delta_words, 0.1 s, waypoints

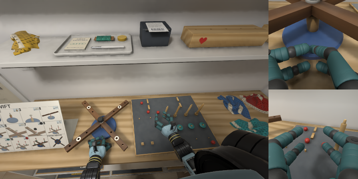R 162 610 362, -32 13 94, 95 0 32, 36, tips 18 -26 131, 19 26 131, -19 26 131, -19 -26 131. L -200 693 262, -6 40 92, 100 0 6, 0, tips 1 0 132, 19 -13 105, -19 -13 106, -19 13 105. Base. Head -24 46. Camera 725, 0 72 70, 100 0 0

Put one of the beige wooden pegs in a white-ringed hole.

R right 59 down 12 away 10 tipaway 7 cw 5 tipleft 2 open 1t500500500i500500500m500500500r500499500 L down 4 near 1 tipaway 0t497501499i500500500m500500500r500500500 B501500500
